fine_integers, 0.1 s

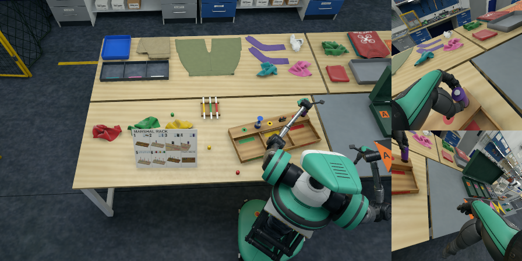R 451 -167 256, 0 0 -100, 100 0 0, 96, tips 15 -12 123, 21 106 124, 4 106 125, -13 107 122, -28 104 102. L 724 233 138, 18 -28 -94, -83 -55 0, 29, tips 15 -24 124, 24 -67 125, 6 -68 125, -10 -43 56, -22 -42 50. Base. Camera -719 202 1725, 44 31 -84, 58 -81 0
45113,-16747,25609,22215,22201,-5,9600,1495,-1195,12309,2111,10565,12424,395,10619,12530,-1255,10669,12163,-2815,10436,10223,72373,23344,13828,25924,-13901,4497,2887,1534,-2369,12406,2406,-6743,12525,646,-6769,12490,-1036,-4295,5576,-2189,-4181,5046,0,0,0

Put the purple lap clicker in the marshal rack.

45078,-16780,25620,22219,22206,-1,9600,1493,-1193,12310,2112,10562,12425,394,10616,12531,-1256,10666,12164,-2816,10434,10224,72584,23444,12886,25955,-13887,4602,1433,1718,-4059,11997,2276,-5904,12321,619,-5934,12191,-1012,-4239,5597,-2116,-4098,5112,1,4,-6
